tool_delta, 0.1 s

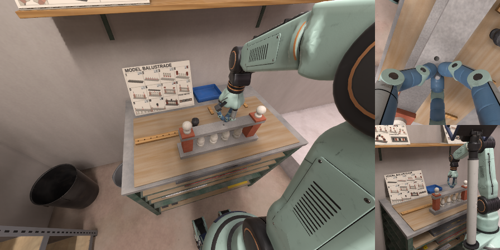R 169 424 399, 0 100 0, -25 0 97, 3, tips 0 -10 146, 9 4 147, -8 4 146. Base. Head -14 50. Camera 646, 0 77 64, 100 0 0

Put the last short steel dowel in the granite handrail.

R499500512500499500497t500504498i492497496m506497497 B500500500 E500500
